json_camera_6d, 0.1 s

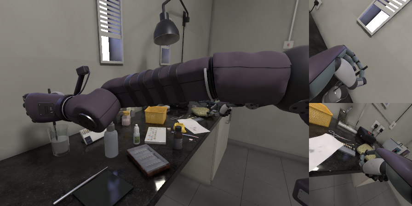R 342 102 822, -16 91 39, -35 -42 84, 0, tips 35 89 106, 29 117 140, 5 31 67, -9 30 61, -21 30 56. L -327 -20 476, -48 -14 87, 88 -7 47, 0, tips 16 -31 122, 17 -49 123, 7 -35 71, -9 -34 63, -23 -34 57. Camera 1055, 2 -97 -23
{"right": {"position": [0.342, 0.102, 0.822], "rotation": [-0.923, 0.006, -0.386, -0.352, -0.420, 0.837], "gripper": 0.000, "thumb": [0.035, 0.089, 0.106], "index": [0.029, 0.117, 0.140], "middle": [0.005, 0.031, 0.067], "ring": [-0.009, 0.030, 0.061], "little": [-0.021, 0.030, 0.056]}, "left": {"position": [-0.327, -0.020, 0.476], "rotation": [0.005, -0.988, -0.151, 0.878, -0.068, 0.473], "gripper": 0.000, "thumb": [0.016, -0.031, 0.122], "index": [0.017, -0.049, 0.123], "middle": [0.007, -0.035, 0.071], "ring": [-0.009, -0.034, 0.063], "little": [-0.023, -0.034, 0.057]}}

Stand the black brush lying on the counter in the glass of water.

{"right": {"position": [0.342, 0.102, 0.822], "rotation": [-0.923, 0.006, -0.386, -0.352, -0.419, 0.837], "gripper": 0.000, "thumb": [0.035, 0.089, 0.106], "index": [0.030, 0.117, 0.140], "middle": [0.005, 0.031, 0.068], "ring": [-0.009, 0.030, 0.061], "little": [-0.021, 0.030, 0.056]}, "left": {"position": [-0.327, 0.012, 0.483], "rotation": [-0.008, -0.992, -0.128, 0.880, -0.068, 0.469], "gripper": 0.000, "thumb": [0.016, -0.034, 0.121], "index": [0.018, -0.046, 0.122], "middle": [0.007, -0.035, 0.072], "ring": [-0.009, -0.034, 0.062], "little": [-0.023, -0.034, 0.056]}}
